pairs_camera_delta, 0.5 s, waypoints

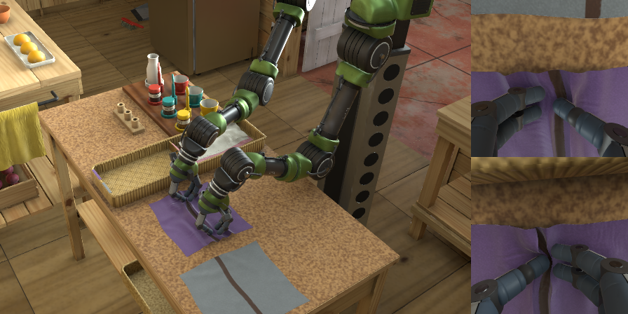R -156 126 1733, -2 78 62, 81 -36 47, 2, tips 0 -9 142, 12 10 143, -12 10 143. L -63 213 1624, -2 78 63, -91 25 -34, 9, tips 0 12 143, 12 -13 145, -12 -15 145. Base. Camera 1183, 3 -79 -61

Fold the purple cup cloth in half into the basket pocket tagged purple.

R: position x=+0 y=+2 z=+2 rotation rx=+0.1 ry=+0.0 rz=+0.0 grip=-2 thumb thumb_x=+0 thumb_y=+4 thumb_z=+0 index index_x=+0 index_y=-5 index_z=+0 middle middle_x=+0 middle_y=-4 middle_z=+0 | L: position x=+0 y=+3 z=+3 rotation rx=+0.1 ry=+0.0 rz=-0.1 grip=-9 thumb thumb_x=+0 thumb_y=-12 thumb_z=-4 index index_x=+0 index_y=+11 index_z=-3 middle middle_x=+0 middle_y=+12 middle_z=-3 | base forward=+0 left=+0 turn_left=+0.0
